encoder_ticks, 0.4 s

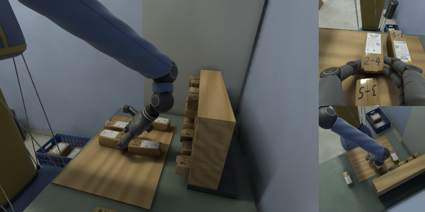R joints 87 8 -130 62 -71 49 53, 736 -67 49, -61 10 -79, 9 99 6, 51, tips 0 -37 176, 15 37 178, -15 36 178. Torso joints 845. Base. Camera 972 -593 503, -15 87 -47, 98 18 2
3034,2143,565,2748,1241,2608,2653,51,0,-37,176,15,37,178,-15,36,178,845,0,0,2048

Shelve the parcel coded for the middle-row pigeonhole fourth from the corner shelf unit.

3066,2159,581,2787,1221,2607,2656,36,0,-19,171,15,23,175,-15,22,175,845,0,0,2048
